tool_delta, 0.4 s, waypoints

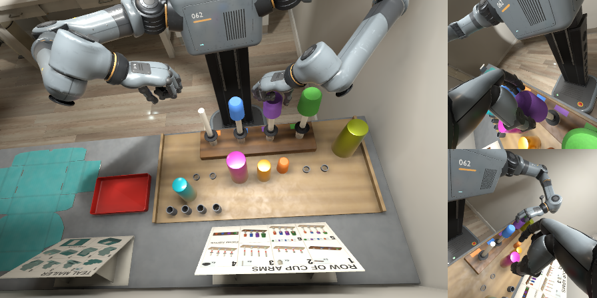R -217 475 394, 1 100 0, 96 -1 27, 31, tips 17 14 124, 26 79 125, 6 44 75, -13 41 66. L 71 630 473, -1 100 -2, 91 0 -42, 67, tips 16 -4 124, 27 -89 125, 6 -88 125, -13 -42 58. Base. Camera 948, -12 89 43, 99 14 0

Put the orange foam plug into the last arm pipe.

R500500500500500500499t500500500i500500500m500499500r500500499 L466529439500500512505t500502500i501497500m500497500r500501508 B500500500
